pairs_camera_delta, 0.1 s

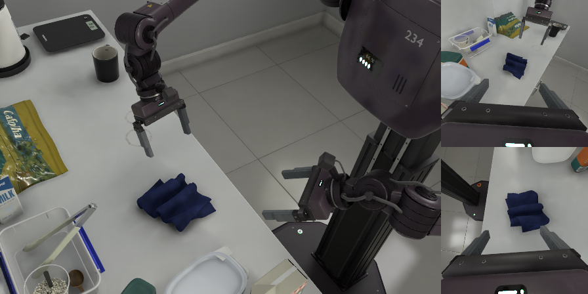R -131 -17 1131, 23 85 47, -72 48 -51, 110. L 125 100 962, -78 10 61, 42 -65 64, 110. Camera 979, 7 -68 -73

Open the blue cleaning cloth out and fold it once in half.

R: position x=-2 y=+16 z=+18 | L: position x=-2 y=+17 z=+19
